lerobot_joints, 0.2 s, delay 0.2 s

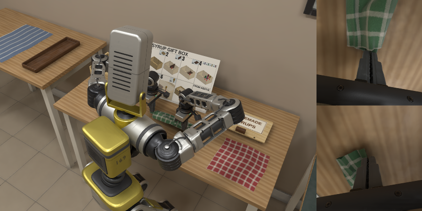R joints 103 12 -114 103 -82 67 -13, 380 -4 45, 1 0 -100, -99 -16 -1, 2. L joints 80 58 -89 126 81 -87 -13, 350 207 46, 0 0 -100, -99 -16 0, 2. Torso joints 351. Base. Camera -434 -689 1150, 50 54 -67, 73 -68 0
{"right_j1.pos": 103.2, "right_j2.pos": 12.4, "right_j3.pos": -114.0, "right_j4.pos": 102.6, "right_j5.pos": -81.5, "right_j6.pos": 66.7, "right_j7.pos": -13.3, "right_grip.pos": 2, "left_j1.pos": 80.0, "left_j2.pos": 58.2, "left_j3.pos": -89.4, "left_j4.pos": 125.5, "left_j5.pos": 81.0, "left_j6.pos": -86.8, "left_j7.pos": -13.1, "left_grip.pos": 2, "t1.pos": 350.5, "forward.pos": 0.0, "left.pos": 0.0, "turn_left.pos": 0.0}

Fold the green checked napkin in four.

{"right_j1.pos": 102.8, "right_j2.pos": 12.0, "right_j3.pos": -116.4, "right_j4.pos": 106.2, "right_j5.pos": -84.0, "right_j6.pos": 63.9, "right_j7.pos": -9.2, "right_grip.pos": 2, "left_j1.pos": 79.3, "left_j2.pos": 58.9, "left_j3.pos": -93.3, "left_j4.pos": 129.0, "left_j5.pos": 77.7, "left_j6.pos": -83.9, "left_j7.pos": -9.8, "left_grip.pos": 5, "t1.pos": 347.2, "forward.pos": 0.0, "left.pos": 0.0, "turn_left.pos": 0.0}
